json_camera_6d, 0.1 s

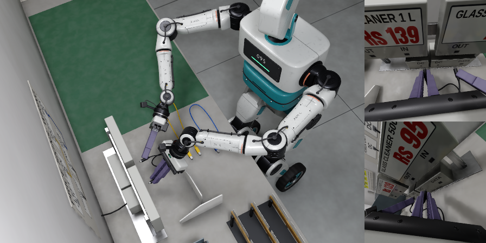R -153 141 1642, -35 93 -14, -17 8 98, 11. L -109 228 1583, -52 67 54, -50 -74 44, 10. Base. Camera 1522, -8 -53 -85
{"right": {"position": [-0.153, 0.141, 1.642], "rotation": [-0.923, -0.363, -0.126, -0.167, 0.083, 0.982], "gripper": 0.011}, "left": {"position": [-0.109, 0.228, 1.583], "rotation": [-0.691, 0.044, -0.722, -0.504, -0.745, 0.437], "gripper": 0.010}, "base": [0.000, 0.000, 0.000]}

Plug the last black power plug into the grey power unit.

{"right": {"position": [-0.145, 0.167, 1.633], "rotation": [-0.920, -0.372, -0.122, -0.161, 0.074, 0.984], "gripper": 0.000}, "left": {"position": [-0.108, 0.236, 1.588], "rotation": [-0.713, -0.009, -0.701, -0.449, -0.762, 0.466], "gripper": 0.000}, "base": [0.000, 0.000, 0.000]}
